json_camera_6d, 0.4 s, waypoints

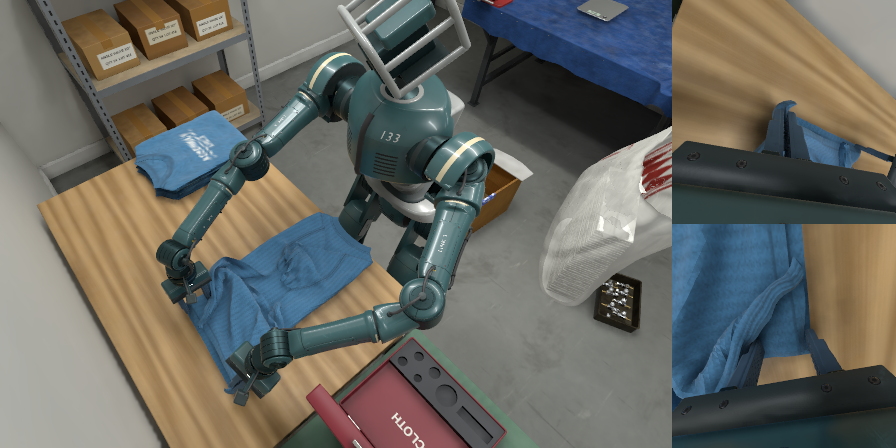R -382 213 1160, 2 67 74, -76 49 -43, 54. L -227 367 969, -53 57 63, -70 -71 7, 4. Base. Camera 1871, 0 -60 -80
{"right": {"position": [-0.382, 0.213, 1.160], "rotation": [0.654, 0.552, -0.517, -0.756, 0.493, -0.431], "gripper": 0.054}, "left": {"position": [-0.227, 0.367, 0.969], "rotation": [-0.485, 0.402, -0.777, -0.698, -0.713, 0.067], "gripper": 0.004}, "base": [0.000, 0.000, 0.000]}

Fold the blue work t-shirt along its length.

{"right": {"position": [-0.377, 0.211, 1.166], "rotation": [0.654, 0.553, -0.516, -0.756, 0.491, -0.432], "gripper": 0.054}, "left": {"position": [-0.228, 0.367, 0.969], "rotation": [-0.485, 0.403, -0.776, -0.698, -0.713, 0.067], "gripper": 0.006}, "base": [0.000, 0.000, 0.000]}
